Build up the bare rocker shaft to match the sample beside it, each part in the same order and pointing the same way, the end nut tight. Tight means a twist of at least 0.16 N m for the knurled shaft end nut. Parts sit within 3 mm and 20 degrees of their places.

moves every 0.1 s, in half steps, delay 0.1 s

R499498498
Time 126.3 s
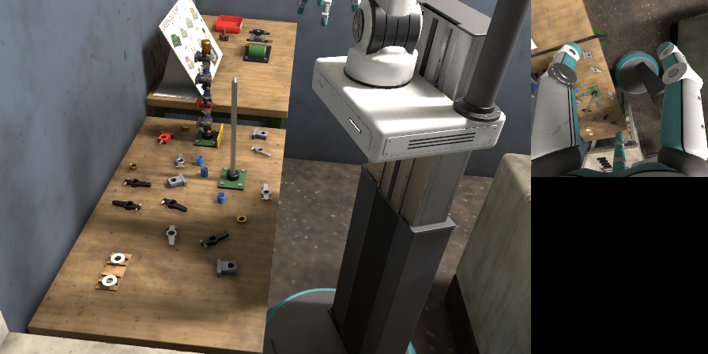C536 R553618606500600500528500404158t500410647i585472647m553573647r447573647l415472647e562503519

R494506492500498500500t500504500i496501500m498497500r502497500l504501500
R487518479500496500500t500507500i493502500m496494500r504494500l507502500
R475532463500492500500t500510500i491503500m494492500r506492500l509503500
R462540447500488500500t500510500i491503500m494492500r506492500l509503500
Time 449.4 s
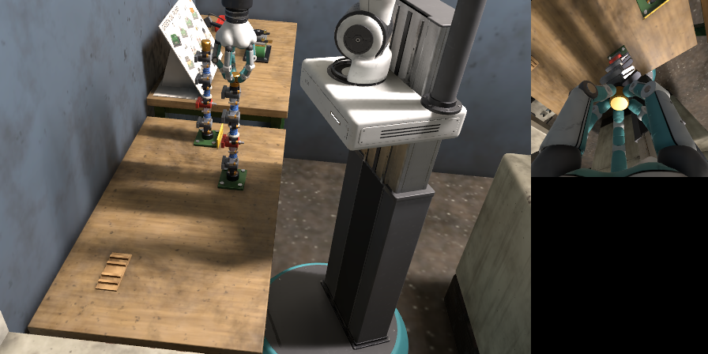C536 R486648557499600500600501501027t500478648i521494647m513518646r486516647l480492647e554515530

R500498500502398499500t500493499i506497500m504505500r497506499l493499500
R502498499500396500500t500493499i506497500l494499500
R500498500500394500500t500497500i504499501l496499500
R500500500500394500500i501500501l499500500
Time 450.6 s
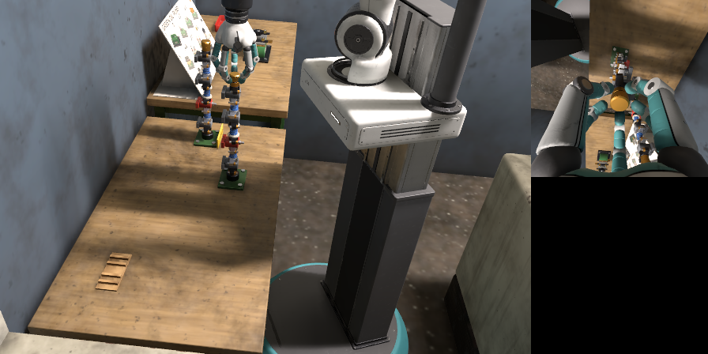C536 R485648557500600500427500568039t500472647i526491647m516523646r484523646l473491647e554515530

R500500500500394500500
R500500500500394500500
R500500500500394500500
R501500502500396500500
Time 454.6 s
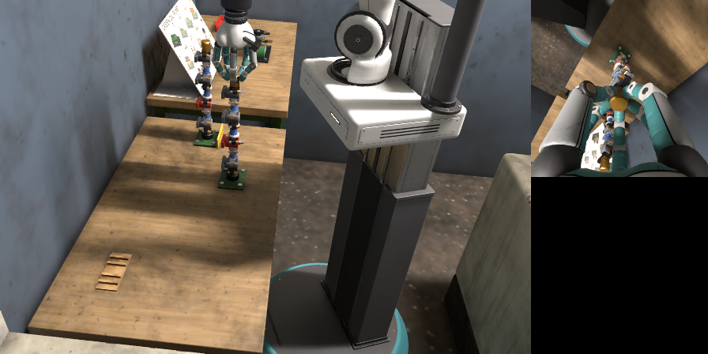C536 R485649557500600500410500544024t500480646i518494647m512516646r488516647l481494647e553515530

R503498501500606500500
R501498502500606500500
R503498501500604500500
R502498499500604500500
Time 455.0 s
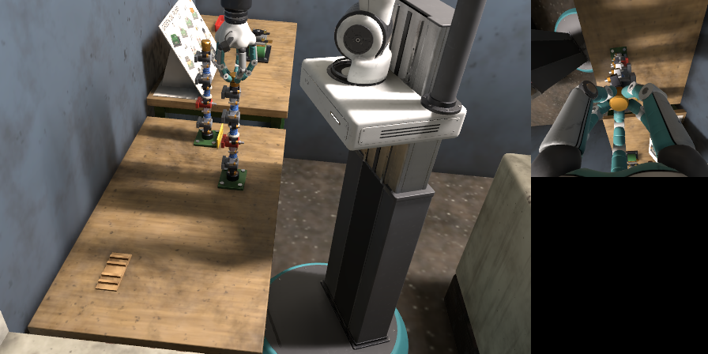C536 R485649557500600500469500595024t500480646i518494647m512516646r488516647l481494647e553515531

R502498499500606500500
R502498499500606500500
R502498499500606500500
R502496499500606500500
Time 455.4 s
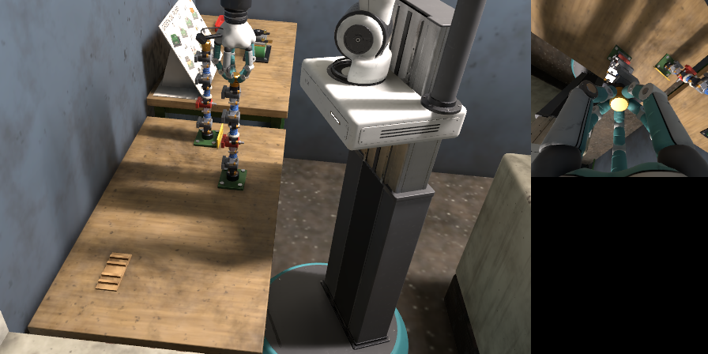C536 R485649557500600500546500589024t500480646i518495647m511516646r488516647l481494647e553515531

R502496499500604500500
R502498499500604500500
R502498499500606500500
R502498499500606500500
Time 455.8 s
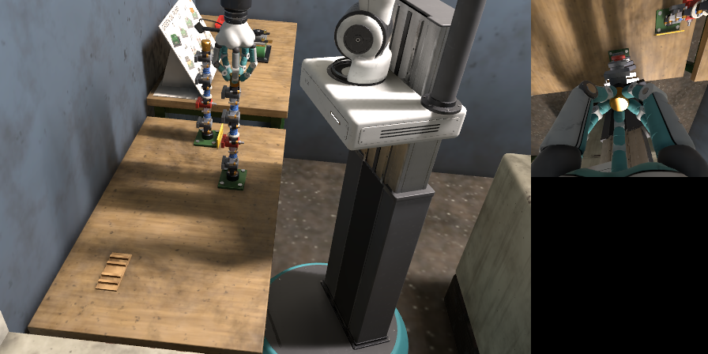C536 R485649557500600500596500530024t500480646i518495647m511516646r488516647l481493647e553515531

R502498499500578500500
R502498499500534500500
hold
hold
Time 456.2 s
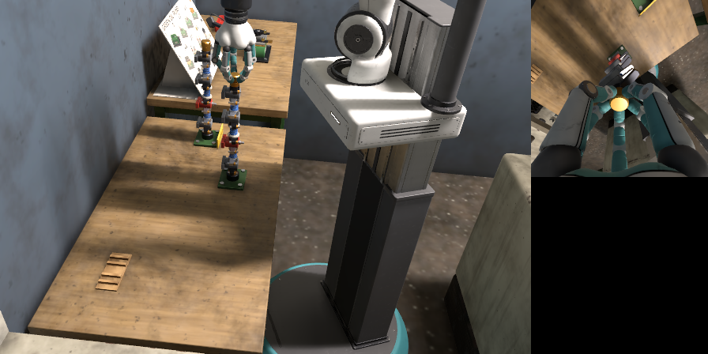C536 R485649557500600500599500485024t500480646i518494647m511516646r488516647l481493647e553515531

R502498499500498500500t500509496i486504493m491490493r509489493l514503493
R502498499500494500500t500503499i496501498m497497498r503497498l504501498
R502498499500486500500t500499500i501500500m500501500r500501500l499500500
R502498499500474500500
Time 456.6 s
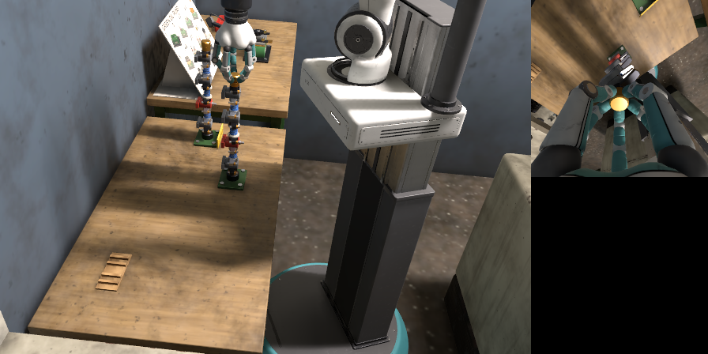C536 R485649557500600500599500488025t500479647i520494647m512516646r487517647l480493647e553515531

R500500500500442500500m501500500r500501500
R500500500500410500500t500499499i500499499m501500499l499500499
R501500502500398500500t500497499i502498499m502502499r498503499l497499499
R501498502500394500500t500494500i506496499m504505500r497505500l493498500
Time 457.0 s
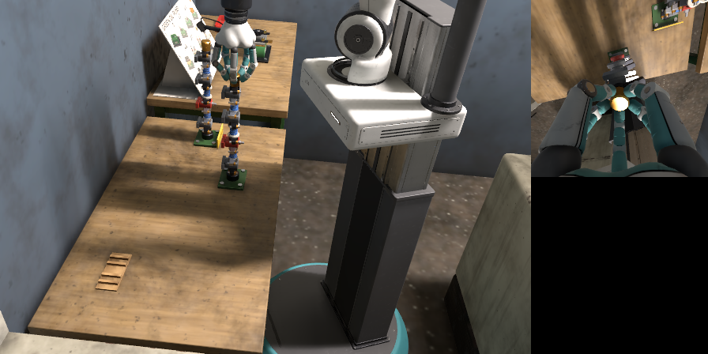C536 R485649557500600500593500538028t500477646i522495647m513518646r487518647l479492647e553515531

R500498500500394500500m504505500r497504500l494499500
R500500500500394500500t500498500i504498500m502503501l497500500
R501500502500394500500i501500500
R501498502500394500500
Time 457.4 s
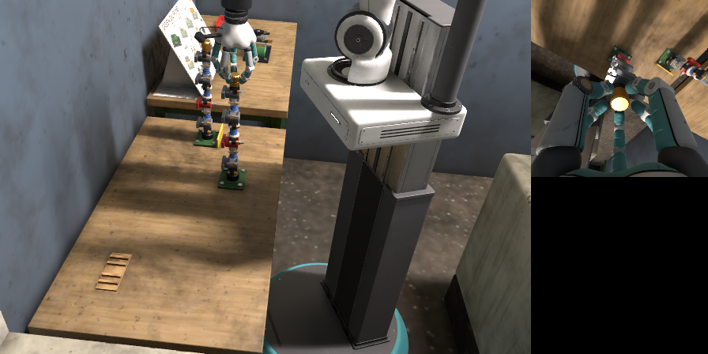C536 R485649557500600500537500593039t500472646i527491647m516523646r484522647l474491646e553515531

R500498500500394500500
R500500500500394500500
R501500502500396500500
R501500502500396500500
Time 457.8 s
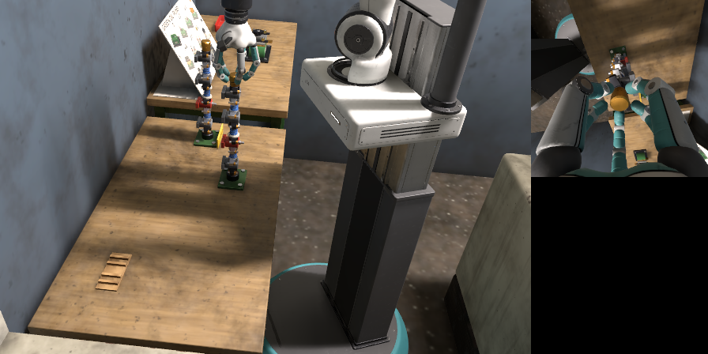C536 R485649557500600500459499591039t500473646i527492647m516523647r484522647l474491646e553515530

R501500502500394500500
R500500500499394498500
R500498500499394498500
R500498500500394500500
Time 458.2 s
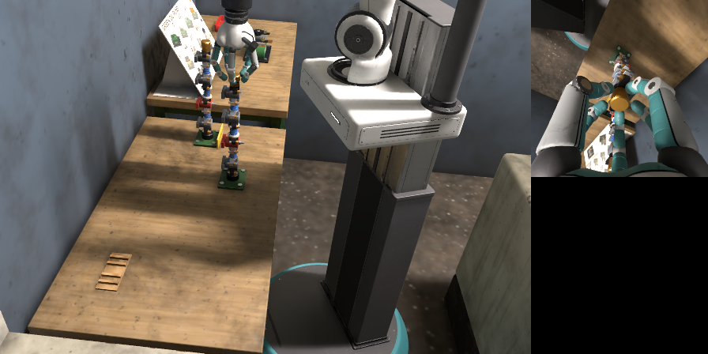C536 R485649557500600500406500534039t500473646i527492647m516523647r484522647l474491646e553515531

R501500502501394502500
R501500502500394500500
R501498502500394500500
R500498500500394500500
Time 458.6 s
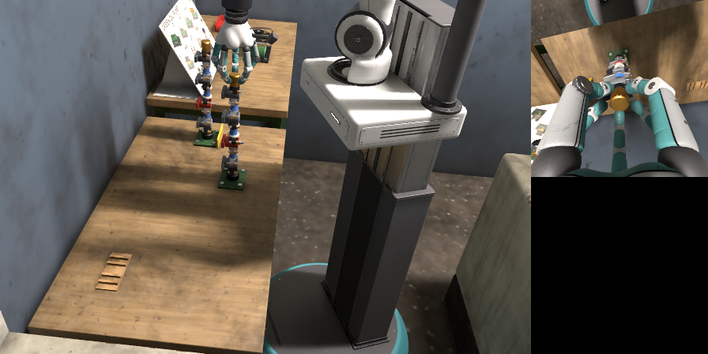C536 R485649557500600500410500456039t500473646i527492647m516523647r484522647l474492646e553515531

R502500499500394500500
R503500501500394500500
R501498502500396500500
R500498500500396500500
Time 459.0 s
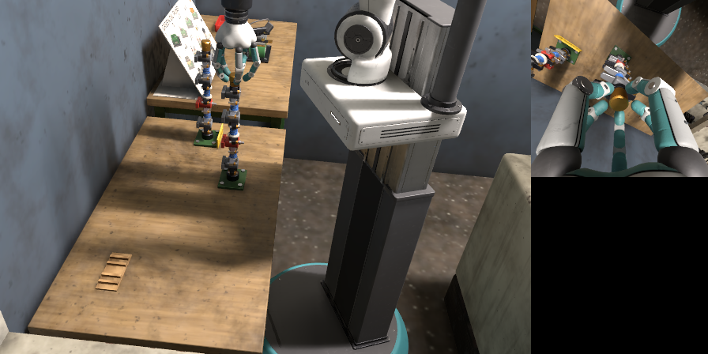C536 R486649557500600500469500405039t500473646i527492647m516523647r484522647l474491646e553515531

R500500500501394502500
R501500502501394502500
R501498502500394500500
R501498502500400500500t500501500i498500500m499498500r501499500l501500500
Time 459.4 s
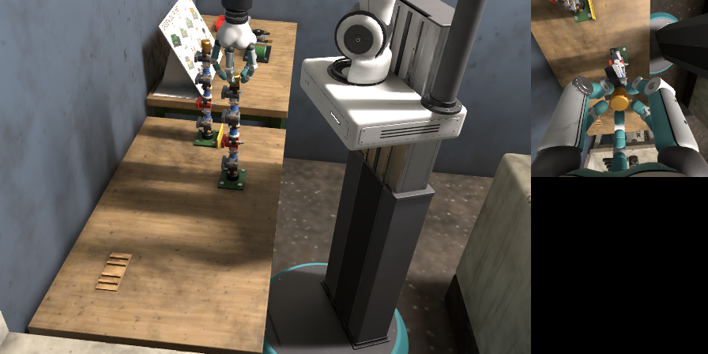C536 R485649557500600500546500411039t500473646i527492647m516523647r484522647l474492646e553515530

R500500500500428500500t500504500i495501500m497496500r503496500l504501500
R500500500500458500500m497495500l504501500
R501500502500478500500t500504500i495502500m497495500r503496500l504501500
R501498502500490500500t500504500i495502500m497495500r503496500l505502500
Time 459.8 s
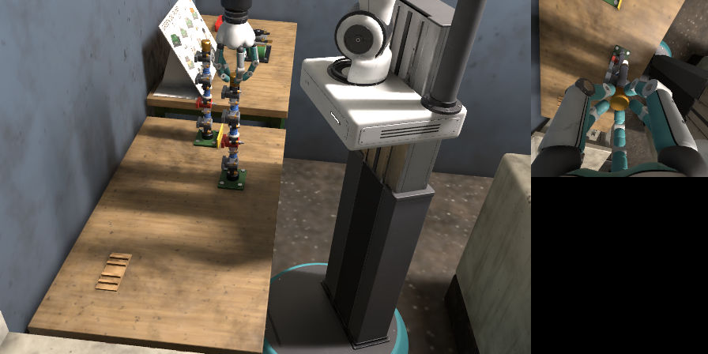C536 R485649557500600500582500443031t500476646i523493647m514519647r486519647l477492647e553515531

Rt500504501i495502500m496495500r503496500
Rt500499500i495502500m499499499l505502500
R500500500t500503498i495501497m496495496r503495497l504501497
Rt500508495i489503493m492489493r508490493l511503494
Rt500513493i483506489m488484489r511485489l517505490
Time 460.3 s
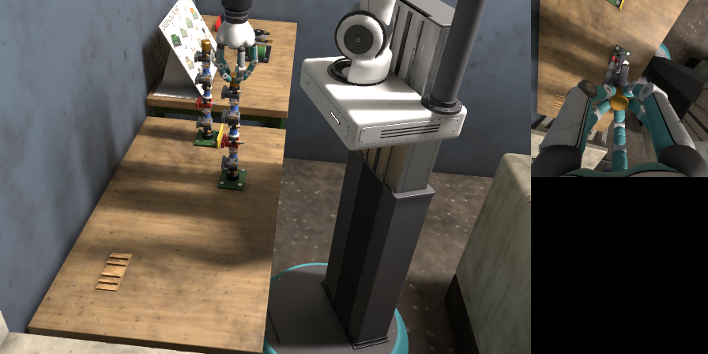C536 R485648557500600500583500445026t500478647i520494648m512517647r488517648l480493647e553515531

Ri482506489m488484489l517506490
R500498500500524500500
R500496500500566500500i483506490r511486490
R500496500500594500500m489485490l517504491
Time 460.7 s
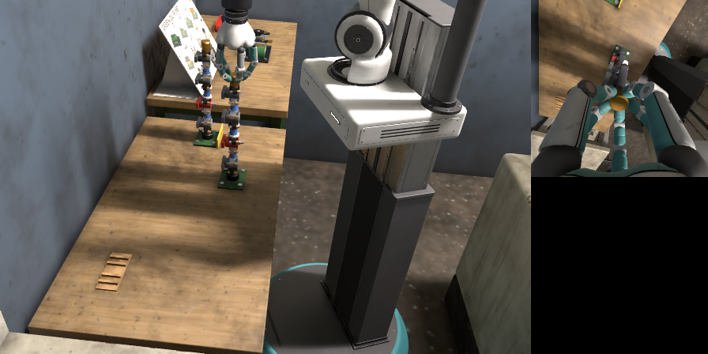C536 R486649557500600500579500439023t500479646i519493646m512516646r489516646l480494646e553515531

R500496500500604500500
R501498502500606500500
R501498502500606500500
R501496502500604500500
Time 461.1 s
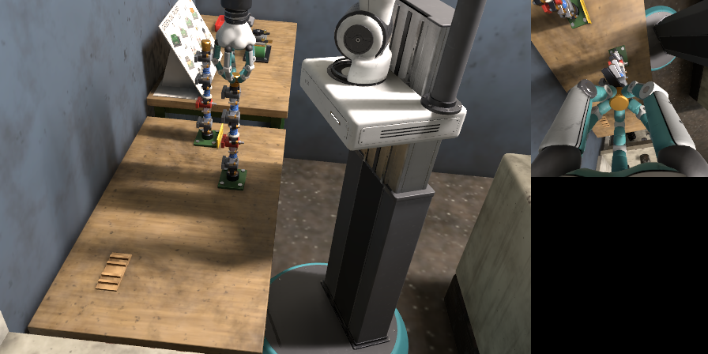C536 R485649557500600500516500401023t500479646i519493646m512515646r489516646l481494646e553515531

R501498502500604500500
R501498502500606500500
R503498501500606500500
R503496501500606500500
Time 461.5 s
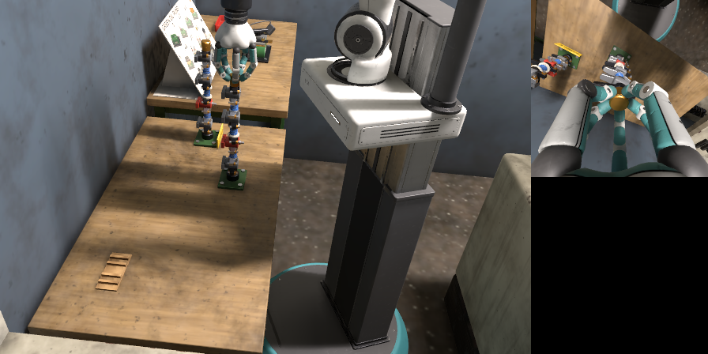C536 R485649557500600500441500419023t500479646i519493646m512515646r489516646l481494646e553515531

R503496501500606500500
R503496501500604500500i483508490r510485490l517503491
R503496501500604500500
R503498501500606500500
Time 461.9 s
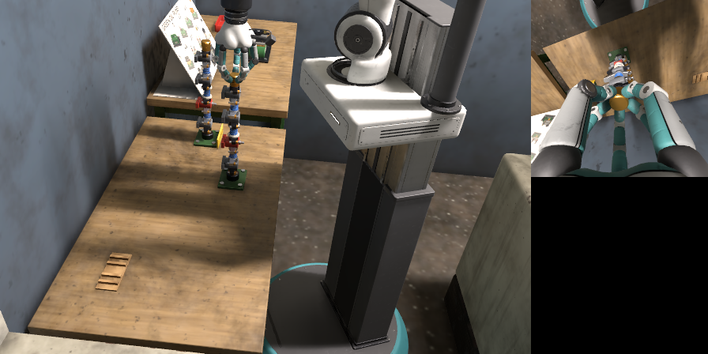C536 R485649557500600500401500486023t500479646i519494646m512515646r489516646l481494646e553515530

R503498501500606500500
R503496501498606501500
R504496498498606501500
R504496498499606498500
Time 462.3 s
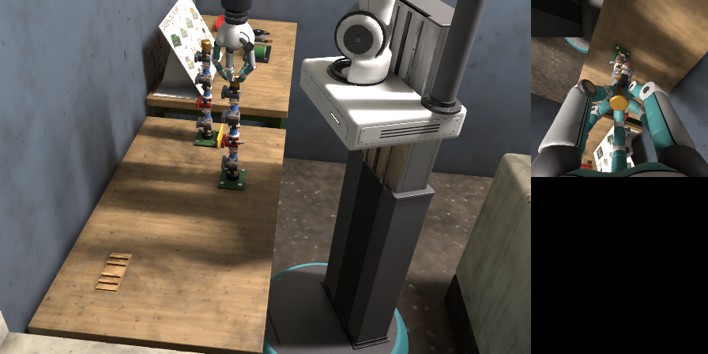C536 R485649557500600500421499561023t500479646i519494646m512516646r488515646l481493646e553515531

R504496498499604498500
R502496499500604500500
R504496498500606500500
R504496498500606500500
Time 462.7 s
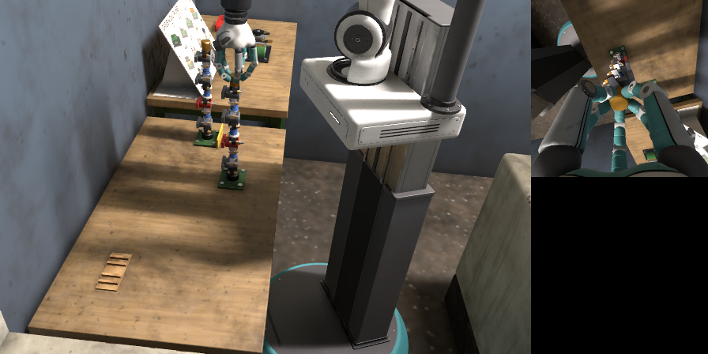C536 R485649557500600500488500599023t500479645i519493646m512515646r490516646l480495646e553515531

R502496499500594500500t500511495i484511490m486487490r506482490l518499491
R500498500500468500500i485514490m483488490r503481491l518496491
hold
Ri485515489m483489489r503480490l518497491
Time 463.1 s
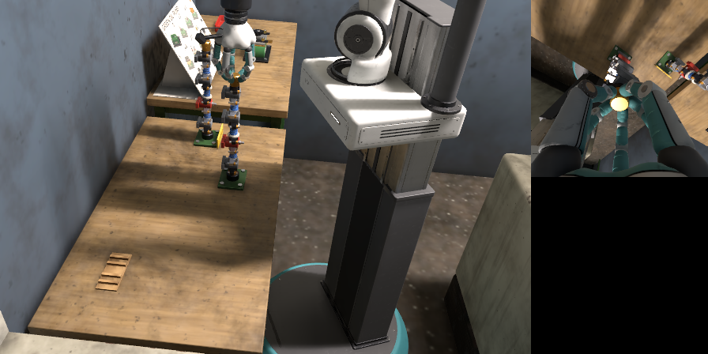C536 R485649557500600500531500595023t500480646i518490646m515514647r492518646l481496646e553515531

Rm486487489l518502490
Ri485511490m488486490r508482489l518504490
R504500500500502500500t500515492i480513486m485481486r512478485l524506486
Rt500519489i476514482m483478481r515474480l528508481
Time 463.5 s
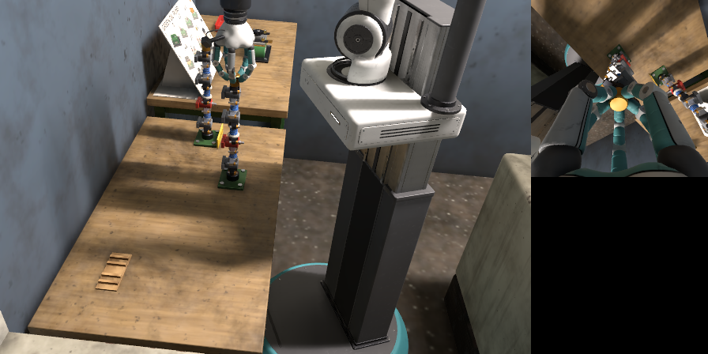C536 R485649557500600500513500599023t500480646i518494646m511515646r488516647l480492646e553515531

R504498500500504500500i475514481m482477481
R504498500500506500500l528508481
R504498500500506500500r514473480
R504498498500508500500
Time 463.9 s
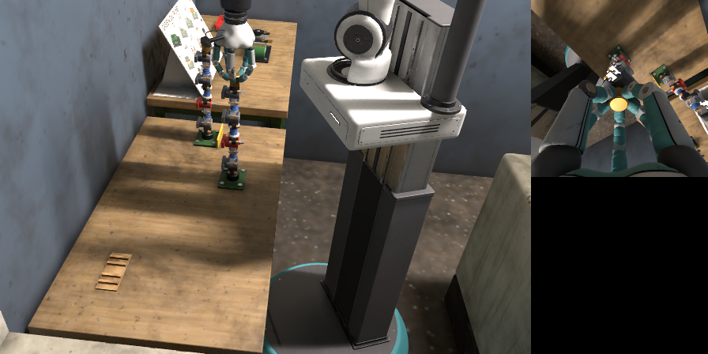C536 R485649557500600500516500599022t500480646i518493646m511515646r489516646l481493646e553515531

R504498498500512500500
R504500498500514500500
R504500498500512500500
R504498498500512500500i476516481m481478481r512472480l528506482
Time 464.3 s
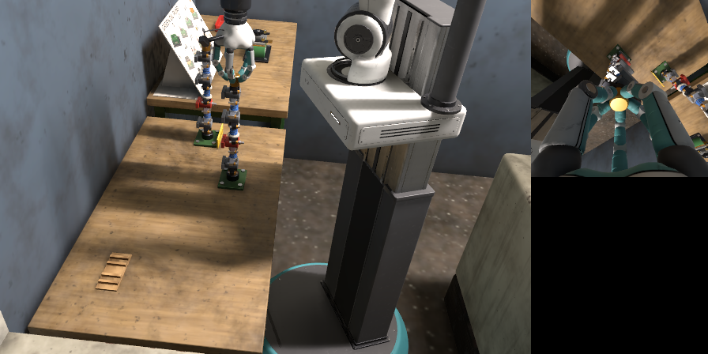C536 R485649557500600501523499597022t500481645i517492646m512515646r490517646l481494646e553515531

R504498498498512501500
R504500498498510501500
R504500498500508500500i476518481m479479481r510470480l528504482
R502498499500500500500
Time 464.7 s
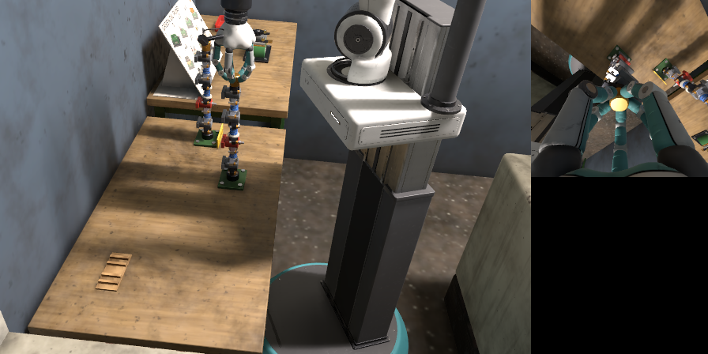C536 R485649557500600500529500596022t500480646i518492646m513514646r491517646l481495646e553515531

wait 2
Ri476518481m479480481r509470480l528503482
hold
Rt500516491i479515484m483481485r508473483l524504486
Rt500507497i491506495m492492495r504489495l511501495
R502496499t500499500i500499500m500500501r501500500l500500501
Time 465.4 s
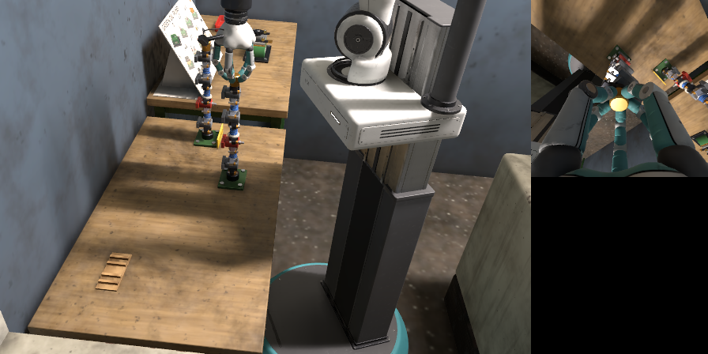C536 R485649557500600500528500596023t500480646i518494646m513514646r490517646l480494646e553515531

Rm500501500r499500500l499500500
R500494500i500501499r499500499
R500494500t500500499i500501499l500499499
R500492500t500498499i502501499m500501498r498500499l499499499
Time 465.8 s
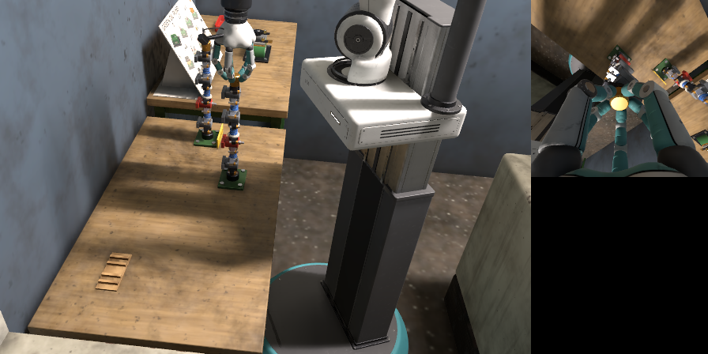C536 R485648557500600500529500596027t500479646i520492646m514516648r489520647l478494646e553515530

R501482502t500493500i507499500m503506499r495504500l494497500
R501472502t500490501i510498500m506510499r492507499l489496500
R501460497t500488501i512497501m507512500r491509500l488495501
R497450490t500490500i511497500m506510500r493508500l490496500
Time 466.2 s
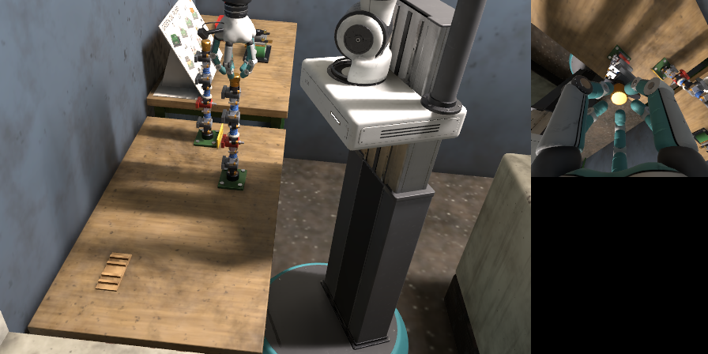C536 R485644557500600500529500596042t500470646i527491646m518523646r484524646l471491646e556515529

R488446477t500494500i507498500l495498500
R481450463i504499500
R475460441r499501500
R468470424
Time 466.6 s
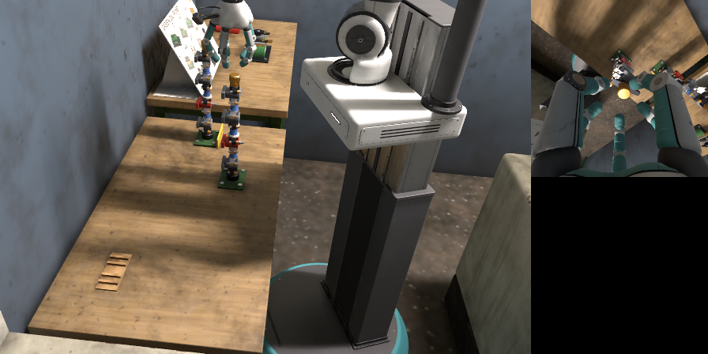C536 R482633550500600501529500596059t500463646i536489646m523531646r478531646l464489646e564515527

R468480424
R473488433
R485494458
hold
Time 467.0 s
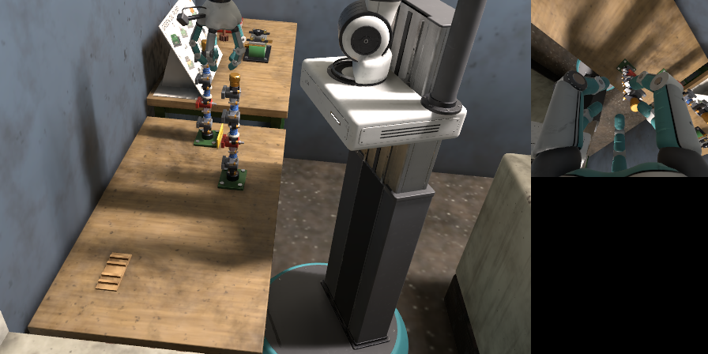C536 R476629534500600501529499596059t500462646i536489646m523531646r478531646l464488646e564515527

hold
hold
hold
R500500500
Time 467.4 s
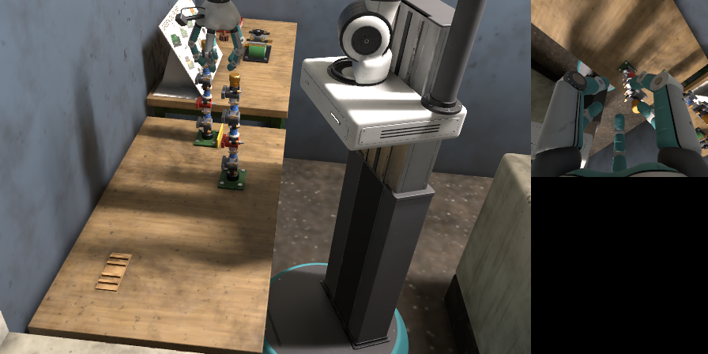C536 R476629534500600500529500596059t500462646i536489646m523531646r478531646l464488646e563515527

hold
hold
hold
hold
hold
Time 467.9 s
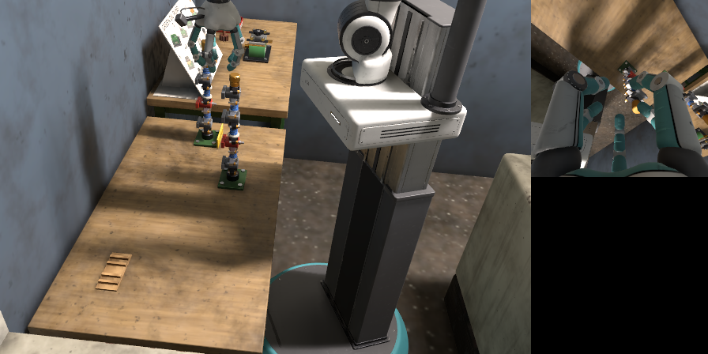C536 R476629534500600500529500596059t500462646i536489646m523531646r478531646l464488646e563515527

hold
hold
hold
hold
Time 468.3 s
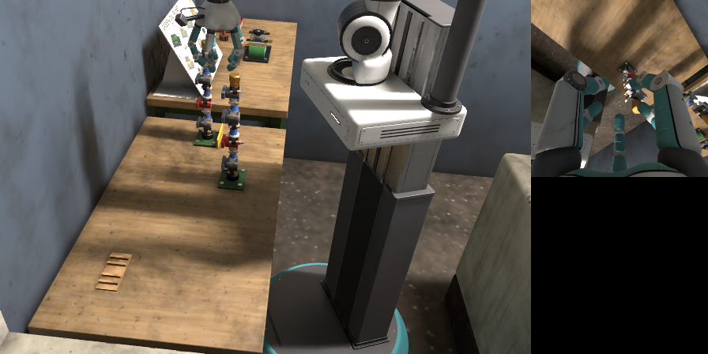C536 R476629534500600500529500596059t500462646i536489646m523531646r478531646l464488646e563515527

done
